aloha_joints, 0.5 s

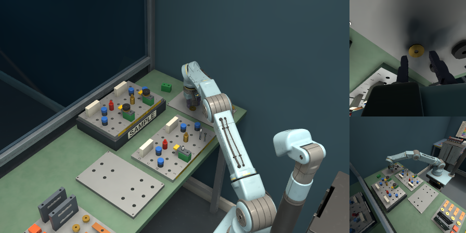R joints 33 59 -9 47 -19 89 -36, 611 -413 896, -1 -1 -100, -51 -86 1, 41. Torso joints 450. Base. Camera -135 823 2070, 42 -63 -66, -81 -58 4
[0.584, 1.026, -0.156, 0.825, -0.326, 1.546, -0.620, 0.57, 0.450, 0.000, 0.000, 0.000]

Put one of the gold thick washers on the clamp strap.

[0.586, 1.036, -0.153, 0.824, -0.324, 1.536, -0.625, 0.57, 0.450, 0.000, 0.000, 0.000]
